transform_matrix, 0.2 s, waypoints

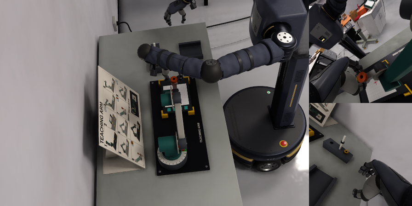R 476 -237 130, 0 1 -100, 100 1 0, 52, tips 15 13 124, 21 80 126, 4 80 125, -12 81 122, -28 82 109. L 526 175 171, 0 -1 -100, 100 6 0, 26, tips 15 -26 124, 24 -67 126, 6 -67 125, -10 -43 56, -22 -42 51. Base. Camera 521 1336 1625, 6 -58 -81, -99 6 -12
right matrix: -0.006 1.000 0.002 0.476 1.000 0.006 0.006 -0.237 0.006 0.002 -1.000 0.130; gripper: 0.052; thumb: 0.015 0.013 0.124; index: 0.021 0.080 0.126; middle: 0.004 0.080 0.125; ring: -0.012 0.081 0.122; little: -0.028 0.082 0.109
left matrix: -0.061 0.998 0.004 0.526 0.998 0.061 -0.005 0.175 -0.006 0.004 -1.000 0.171; gripper: 0.026; thumb: 0.015 -0.026 0.124; index: 0.024 -0.067 0.126; middle: 0.006 -0.067 0.125; ring: -0.010 -0.043 0.056; little: -0.022 -0.042 0.051
base: 0.000 0.000 0.000

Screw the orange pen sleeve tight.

right matrix: -0.006 1.000 0.002 0.477 1.000 0.006 0.006 -0.237 0.006 0.002 -1.000 0.131; thumb: 0.016 0.013 0.124; ring: -0.012 0.080 0.122; little: -0.027 0.083 0.109
left matrix: 0.020 1.000 0.001 0.527 1.000 -0.020 0.008 0.176 0.008 0.000 -1.000 0.171; gripper: 0.011; thumb: 0.015 -0.040 0.120; index: 0.023 -0.058 0.123; middle: 0.006 -0.059 0.122; ring: -0.010 -0.042 0.056; little: -0.021 -0.042 0.051
